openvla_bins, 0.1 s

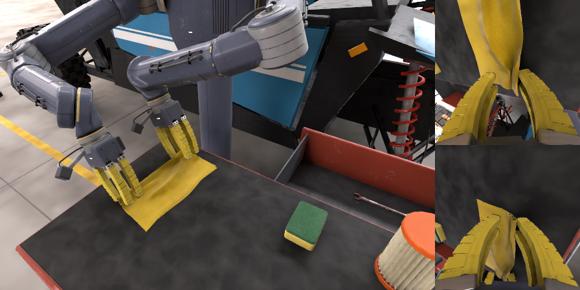R -218 127 656, 36 87 35, -71 1 70, 30. L -96 26 781, 36 87 35, -71 1 71, 43. Camera 1429, -1 -78 -62

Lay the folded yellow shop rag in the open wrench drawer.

128 128 128 128 128 128 103 128 128 128 128 128 128 103
